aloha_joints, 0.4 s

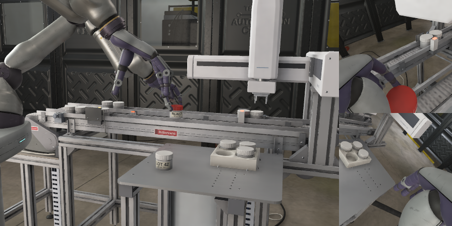R joints -15 25 104 -50 26 41, 589 -169 280, 0 0 -100, 99 16 0, 106, tips 16 -12 136, 28 115 137, 5 116 138, -18 116 134. L joints 17 36 109 -125 30 161, 642 407 145, 37 -17 -91, -48 -88 -3, 22, tips 16 -19 137, 25 -83 138, 6 -32 79, -11 -28 70. Camera 723 -1013 378, -7 98 -18, 100 7 1
[0.298, 0.623, 1.896, -2.178, 0.526, 2.818, 0.21, 0.016, -0.019, 0.137, 0.025, -0.083, 0.138, 0.006, -0.032, 0.079, -0.011, -0.028, 0.070, -0.269, 0.435, 1.822, -0.880, 0.445, 0.713, 1.00, 0.016, -0.012, 0.136, 0.028, 0.115, 0.137, 0.005, 0.116, 0.138, -0.018, 0.116, 0.134]

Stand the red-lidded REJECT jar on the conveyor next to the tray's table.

[0.317, 0.660, 1.895, -2.255, 0.540, 2.890, 0.06, 0.019, -0.038, 0.133, 0.023, -0.064, 0.134, 0.005, -0.032, 0.079, -0.011, -0.028, 0.070, -0.269, 0.435, 1.822, -0.880, 0.445, 0.713, 1.00, 0.016, -0.012, 0.136, 0.028, 0.115, 0.137, 0.006, 0.116, 0.138, -0.018, 0.116, 0.134]
